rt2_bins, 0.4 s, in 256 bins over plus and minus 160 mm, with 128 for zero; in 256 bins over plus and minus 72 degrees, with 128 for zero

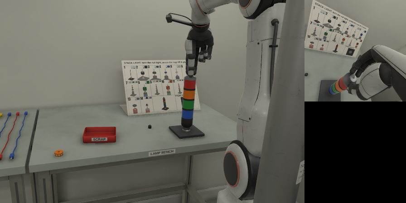R 582 -294 276, 0 1 -100, 70 -72 0, 30, tips 21 41 177, 34 92 178, 9 92 178, -14 58 93, -31 56 84. Camera -215 487 461, 77 -57 -28, -58 -81 4

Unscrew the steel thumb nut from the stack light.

0 129 128 128 128 128 72 200 128 128 128 128 128 128 128 128 128 128 128 128 128 128 128
